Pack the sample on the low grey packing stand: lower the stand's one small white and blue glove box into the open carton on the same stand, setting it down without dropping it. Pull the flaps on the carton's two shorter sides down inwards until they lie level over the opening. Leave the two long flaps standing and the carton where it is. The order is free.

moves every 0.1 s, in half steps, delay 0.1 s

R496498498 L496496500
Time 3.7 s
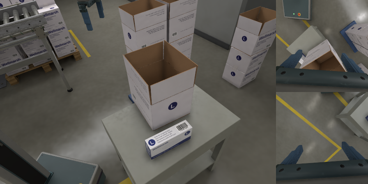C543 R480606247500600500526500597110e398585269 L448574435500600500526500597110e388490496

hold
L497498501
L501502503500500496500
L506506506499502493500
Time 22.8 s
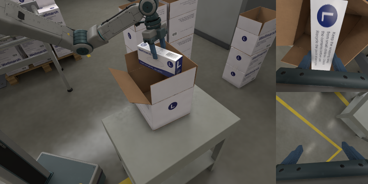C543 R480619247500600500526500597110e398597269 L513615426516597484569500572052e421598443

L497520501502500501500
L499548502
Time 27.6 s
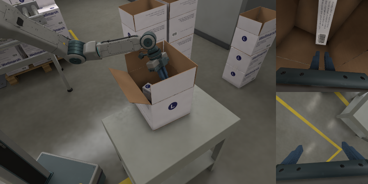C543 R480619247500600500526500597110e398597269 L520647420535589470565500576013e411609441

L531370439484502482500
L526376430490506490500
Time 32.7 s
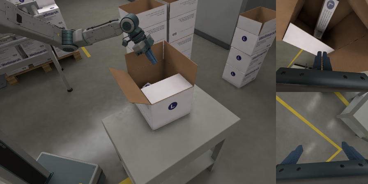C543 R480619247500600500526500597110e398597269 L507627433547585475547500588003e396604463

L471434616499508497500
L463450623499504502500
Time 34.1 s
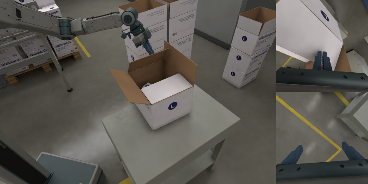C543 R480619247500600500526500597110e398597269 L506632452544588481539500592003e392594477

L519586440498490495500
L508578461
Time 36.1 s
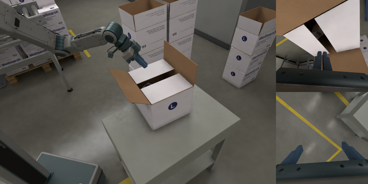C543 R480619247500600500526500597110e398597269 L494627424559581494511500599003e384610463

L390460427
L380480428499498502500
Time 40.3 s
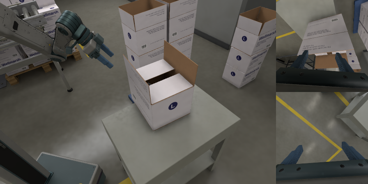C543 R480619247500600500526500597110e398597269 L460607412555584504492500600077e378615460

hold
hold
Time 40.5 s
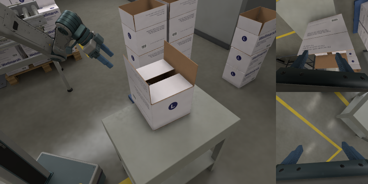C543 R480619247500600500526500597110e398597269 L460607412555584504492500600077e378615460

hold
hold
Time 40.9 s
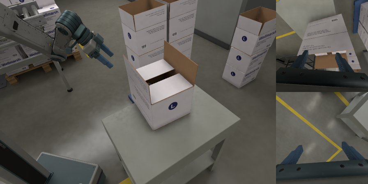C543 R480619247500600500526500597110e398597269 L460607412555584504492500600077e378615460

done
